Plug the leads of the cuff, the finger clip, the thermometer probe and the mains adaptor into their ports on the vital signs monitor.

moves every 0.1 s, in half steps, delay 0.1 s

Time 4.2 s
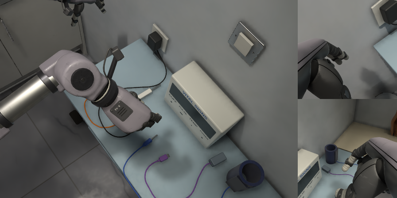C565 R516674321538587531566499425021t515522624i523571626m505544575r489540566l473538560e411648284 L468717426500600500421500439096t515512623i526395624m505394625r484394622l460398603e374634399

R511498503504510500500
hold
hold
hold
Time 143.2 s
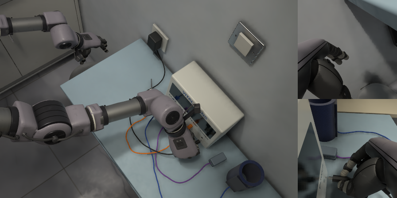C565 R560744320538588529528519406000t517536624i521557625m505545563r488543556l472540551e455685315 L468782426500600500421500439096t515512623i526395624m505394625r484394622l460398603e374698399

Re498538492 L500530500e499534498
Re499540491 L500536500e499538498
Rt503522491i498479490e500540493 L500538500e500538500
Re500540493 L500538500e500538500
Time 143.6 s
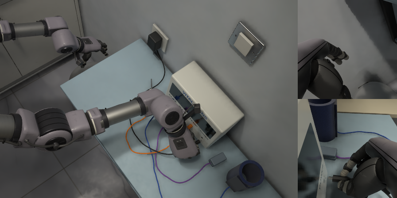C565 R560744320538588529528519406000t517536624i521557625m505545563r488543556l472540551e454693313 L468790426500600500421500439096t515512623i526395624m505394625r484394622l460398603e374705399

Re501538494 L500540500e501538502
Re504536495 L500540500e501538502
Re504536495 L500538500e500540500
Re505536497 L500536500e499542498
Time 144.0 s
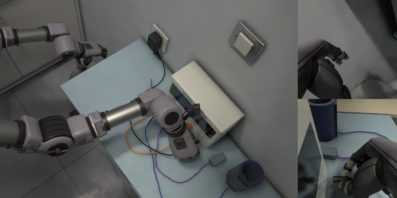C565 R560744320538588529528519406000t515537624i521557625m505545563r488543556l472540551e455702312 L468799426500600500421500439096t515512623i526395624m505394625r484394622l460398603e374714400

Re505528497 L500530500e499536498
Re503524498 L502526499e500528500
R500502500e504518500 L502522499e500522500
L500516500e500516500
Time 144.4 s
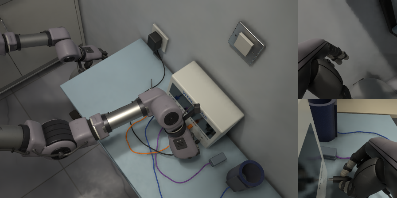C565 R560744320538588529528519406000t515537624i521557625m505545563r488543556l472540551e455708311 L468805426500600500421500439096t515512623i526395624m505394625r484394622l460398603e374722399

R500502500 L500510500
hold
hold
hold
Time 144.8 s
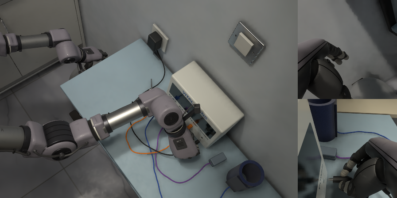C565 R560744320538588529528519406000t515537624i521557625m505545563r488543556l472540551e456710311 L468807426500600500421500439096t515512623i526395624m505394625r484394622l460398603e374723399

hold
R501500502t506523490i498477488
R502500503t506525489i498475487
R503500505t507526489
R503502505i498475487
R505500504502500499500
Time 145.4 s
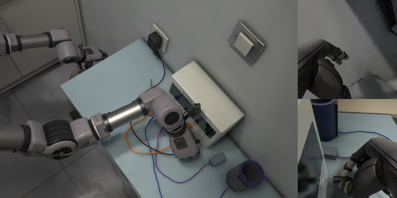C565 R560744320538588529528519406000t515537624i521557625m505545563r488543556l472540551e456710312 L468807426500600500421500439096t515512623i526395624m505394625r484394622l460398603e374723400

hold
hold
hold
hold
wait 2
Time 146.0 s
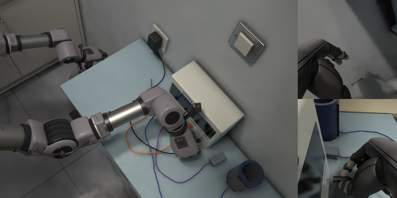C565 R561744321538588529528520406000t515537624i521557625m505545563r488543556l472540551e456709312 L468807426500600500421500439096t515512623i526395624m505394625r484394622l460398603e374723400

R500502500
R499502503500498500500
R501502502
R504500502
hold
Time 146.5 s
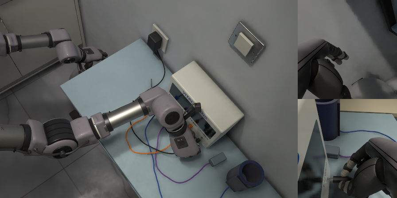C565 R561744321538588530528520406000t515537624i521557625m505545563r488543556l472540551e456709312 L468807426500600500421500439096t515512623i526395624m505394625r484394622l460398603e374723400

R504500502
R505500504
R506500506
R506500506
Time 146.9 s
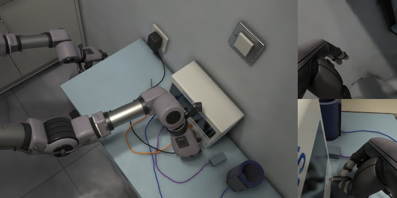C565 R562744322538588530528520406000t514537624i521557625m505545563r488543556l472540551e457708313 L468807426500600500421500439096t515512623i526395624m505394625r484394622l460398603e374723400

R506498506
hold
hold
hold
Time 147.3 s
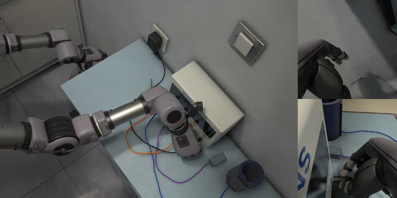C565 R562744322538588530528519406000t514537624i521557625m505545563r488543556l472540551e457707314 L467807426500600500421500439096t515512623i526395624m505394625r484394622l460398603e374723400

R503498505
R504498507500502500500
R505496509500504500500
R505496509502504499500
R508496509
R509496511499502498500
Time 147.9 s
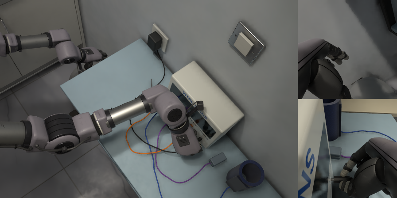C565 R562744322538588529526519405000t514537624i521557625m505545563r488543556l472540551e458707315 L467807426500600500421500439096t515512623i526395624m505394625r484394622l460398603e374723400

R509496511
R509498511502500499500
R512498512
R512496512
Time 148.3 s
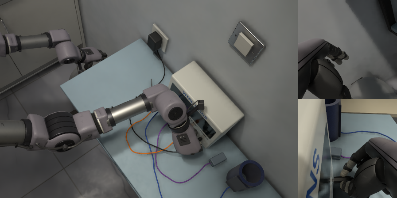C565 R563744323539588527525519405000t513538624i521557625m505545563r488543556l472540551e458705316 L467807426500600500421500439096t515512623i526395624m505394625r484394622l460398603e374723400

hold
R506498510 L502498503
hold
Rt510525489i498474486
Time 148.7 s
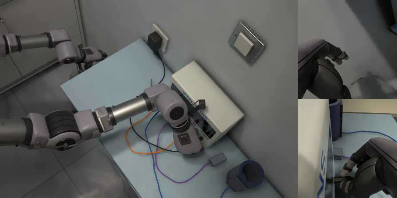C565 R564744323539588527525519405000t513538623i521557625m505545563r488543556l472540551e459704317 L467807426500600500421500439096t515512623i526395624m505394625r484394622l460398603e374723400

hold
R506496510502500499500
hold
R507496512502502499500
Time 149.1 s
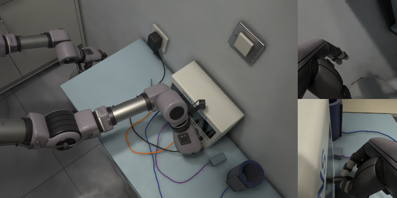C565 R564744323539588527525519405000t513538624i521557625m505545563r488543556l472540551e459704317 L467807426500600500421500439096t515512623i526395624m505394625r484394622l460398603e374723399

R508496514
hold
R507496512
R505498509501498497500
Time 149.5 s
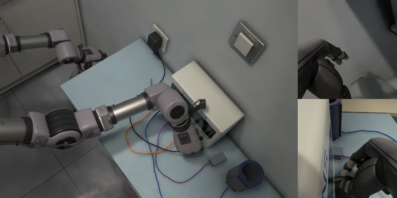C565 R564744323539588527523519405000t513538623i521557625m505545563r488543556l472540551e459703318 L467807426500600500421500439096t515512623i526395624m505394625r484394622l460398603e374723399

R503498505501494497500
R501498502502492499500
R500498500502494499500
R499500498502496499500
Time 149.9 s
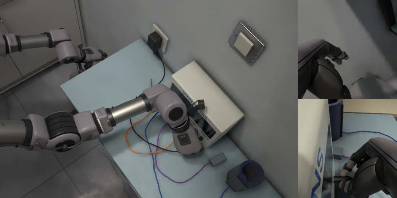C565 R563744323539588528527519406000t514537624i521557625m505545563r488543556l472540551e458705316 L467807426500600500421500439096t515512623i526395624m505394625r484394622l460398603e374723400

R498500497502496499500
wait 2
Rt506520492i498480490
Rt502507498i499493497
R499500498t500499500i500501500
hold
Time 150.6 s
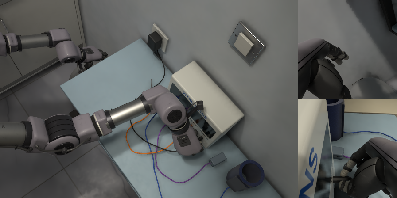C565 R563744323538587530529519406000t515536624i521557625m505545563r488543556l472540551e457707314 L468807426500600500421500439096t515512623i526395624m505394625r484394622l460398603e374723400

Ri500501500
Rt501500500
Rt500498500i500503500
Rt501492500i501507500m500499503r500499503l500499502
Rt500489499i501510500m500499507r500499505l500499504
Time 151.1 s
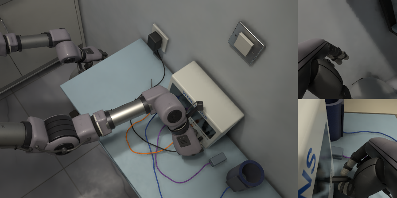C565 R563744323538587530529519406004t515534624i522560625m505545563r488543556l472540551e457707314 L468807426500600500421500439096t515512623i526395624m505394625r484394622l460398603e374723399

Rt500492500i501507500m500498507r500499505l500499504
Ri500503500m500500506r500499505l500499505
Rm500500504r500499504
Rm500501503r500499504l500499503
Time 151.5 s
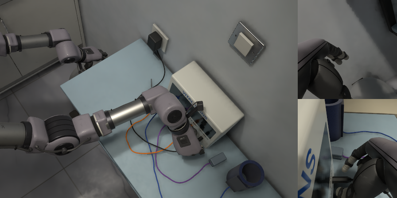C565 R563744323538587530529519406017t515524624i522569625m505543571r488541562l473539556e457707314 L468807426500600500421500439096t515512623i526395624m505394625r484394622l460398603e374723400

Rl500499502
Rt500501500m500500501
R500496500m500500501
R499490498
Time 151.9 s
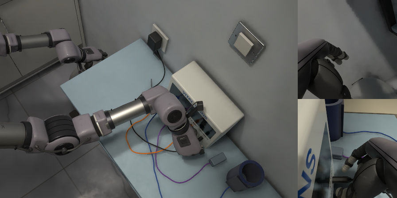C565 R563744323538587530529519406018t515524624i522569625m505544574r489540566l473538559e457707314 L468807426500600500421500439096t515512623i526395624m505394625r484394622l460398603e374723400

R494482494
R490476492
R483474496500496500500
R477476500502490499500
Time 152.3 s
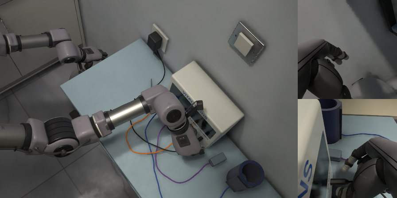C565 R562740322539587530529519406017t515524624i522569625m505544574r489540566l473538559e457708312 L468807426500600500421500439096t515512623i526395624m505394625r484394622l460398603e374723400

R470480509502488499500
R464482515501488497500
R460484522502488496500
R455484530503488498500
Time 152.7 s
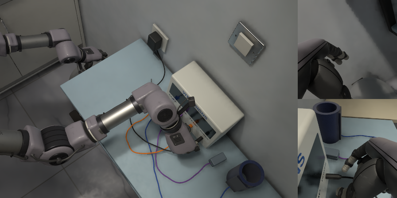C565 R555735323537586533537519409017t515524624i522569625m505544574r489540566l473538559e453714308 L468807426500600500421500439096t515512623i526395624m505394625r484394622l460398603e374723400

R454486536502488499500
R454490540502490499500
R453494545503490498500
R452498548502488496500
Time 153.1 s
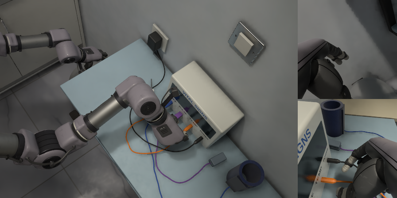C565 R545732331536585538545520413017t515524624i522569625m505544574r489540566l473538559e446720307 L468807426500600500421500439096t515512623i526395624m505394625r484394622l460398603e374723400

R453496550501488497500
R453496550502488499500
R456500551502488499500
R455506549502488496500
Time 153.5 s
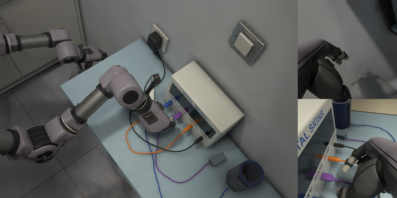C565 R536731341535584541552520417017t515524624i522569625m505544574r489540566l473538559e439725313 L468807426500600500421500439096t515512623i526395624m505394625r484394622l460398603e374723400

R458510547502488496500
R462512545502488499500
R474512542502488499500
R482514539502488496500
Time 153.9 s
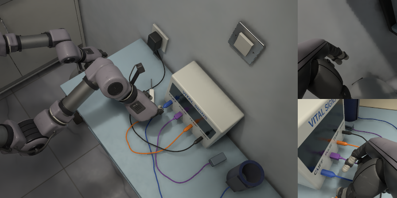C565 R525733353532583546560520423017t515524624i522569625m505544574r489540566l473538559e430729319 L467807426500600500421500439096t515512623i526395624m505394625r484394622l460398603e374723400

R487520536502488496500
R489522535502488496500
R493522530503490498500
R497522525503490498500
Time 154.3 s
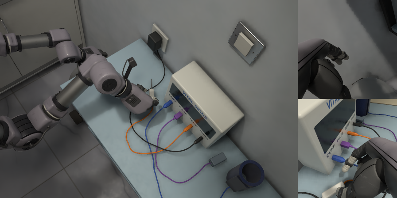C565 R522737361530581550568519429017t515524624i522569625m505544574r489540566l473538559e425731323 L468807426500600500421500439096t515512623i526395624m505394625r484394622l460398603e374723400

R501524521501488497500
R505526516501488497500
R507526512502488496500
R509526506502490496500
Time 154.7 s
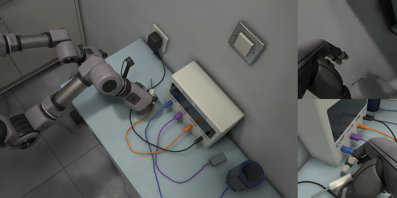C565 R522742366527580553574518435017t515524624i522569625m505544574r489540566l473538559e422732324 L468807426500600500421500439096t515512623i526395624m505394625r484394622l460398603e374723400

R507516503502494499500
hold
hold
hold
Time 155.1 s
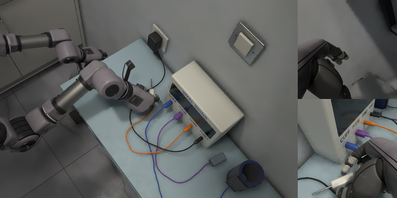C565 R523746367525579556577518439017t515524624i522569625m505544574r489540566l473538559e422732322 L468807426500600500421500439096t515512623i526395624m505394625r484394622l460398603e374723399

R502504499
R506508501
R508510502
R511510503
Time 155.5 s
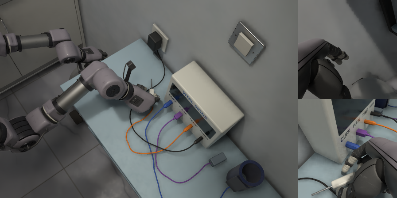C565 R524747367525579556577518439017t515524624i522569625m505544574r489540566l473538559e423732322 L468807426500600500421500439096t515512623i526395624m505394625r484394622l460398603e374723399

R510516501
R507520500
R504522500
R504520500
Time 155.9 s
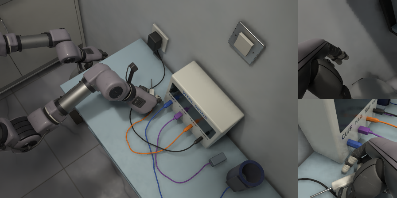C565 R525750368525579556577518439017t515524624i522569625m505544574r489540566l473538559e423732322 L468807426500600500421500439096t515512623i526395624m505394625r484394622l460398603e374723399

R504518500
R502514499
hold
hold
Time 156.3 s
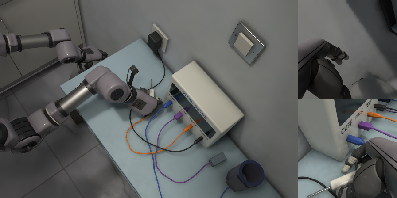C565 R526754368525579556577518439017t515524624i522569625m505544574r489540566l473538559e423732321 L468807426500600500421500439096t515512623i526395624m505394625r484394622l460398603e374723399

hold
R498502501t500502500
R498504501t500505500i500497500
hold
Rt500504500i500497500
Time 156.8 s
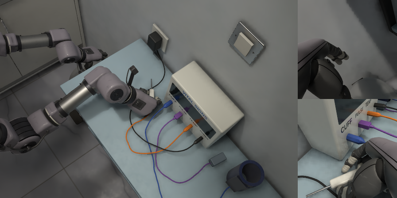C565 R526754368525579556577518439013t515527624i522567625m505544574r489540566l473538559e423732321 L468807426500600500421500439096t515512623i526395624m505394625r484394622l460398603e374723400

Rt500504500i500497500
Rt500504500i500497500
Rt500499500i500499500
Rt501503499i500497499
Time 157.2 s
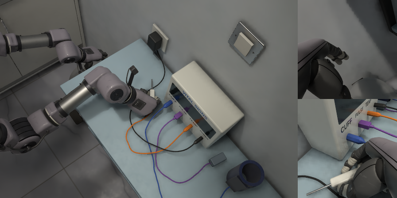C565 R526754368525579556577518439009t515531625i522565625m505544574r489540566l473538559e423732321 L468807426500600500421500439096t515512623i526395624m505394625r484394622l460398603e374723400

Rt501508498i500493498m500500497r500500498l500500498
Rt501512497i499490497r500500497
Rt501510497m500500497l500500497
Rt501510497i499491497m500500497r500500497
